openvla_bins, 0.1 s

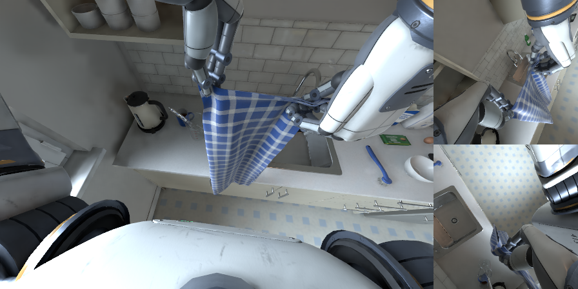R 151 -65 232, -15 -25 96, 17 94 28, 0, tips 14 39 125, 22 49 125, 3 48 126, -13 47 122, -27 49 109. L -9 -90 211, -5 53 85, -60 67 -45, 0, tips 17 -36 124, 23 -50 126, 4 -47 125, -13 -47 122, -28 -49 109. Head 7 61. Camera 1707, 0 -48 -88

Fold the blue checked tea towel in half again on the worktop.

128 133 138 128 128 128 0 128 128 128 128 128 128 128 128 128 128 128 128 128 128 128 128 134 138 128 128 128 0 128 128 128 128 128 128 128 128 128 128 128 128 128 128 128 128 128
